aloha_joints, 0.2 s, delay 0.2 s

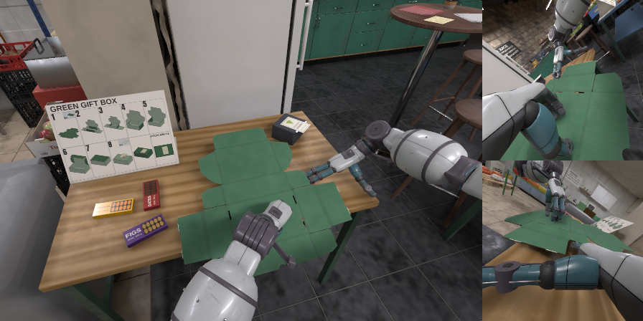R joints 68 37 -51 50 106 -74 -91, 784 -314 757, 1 15 -99, 10 98 15, 119, tips 137 -20 81, 38 181 116, 6 189 126. L joints 38 27 -42 110 25 -56 -3, 642 -8 803, 28 -2 -96, -63 75 -20, 54, tips 21 -22 153, 30 -97 154, 6 -96 154. Torso joints 509. Base. Camera 243 205 1505, 71 -20 -68, -28 -96 -1
[0.666, 0.465, -0.729, 1.922, 0.432, -0.977, -0.059, 0.45, 0.021, -0.022, 0.153, 0.030, -0.097, 0.154, 0.006, -0.096, 0.154, 1.185, 0.638, -0.897, 0.868, 1.845, -1.284, -1.594, 1.00, 0.137, -0.020, 0.081, 0.038, 0.181, 0.116, 0.006, 0.189, 0.126, 0.509, 0.000, 0.000, 0.000]

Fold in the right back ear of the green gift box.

[0.687, 0.463, -0.732, 1.890, 0.479, -1.001, -0.065, 0.52, 0.020, -0.016, 0.154, 0.030, -0.097, 0.155, 0.006, -0.098, 0.156, 1.231, 0.698, -0.954, 1.065, 1.800, -1.255, -1.400, 1.00, 0.148, -0.010, 0.061, 0.037, 0.174, 0.122, 0.006, 0.190, 0.126, 0.508, 0.000, 0.000, 0.000]
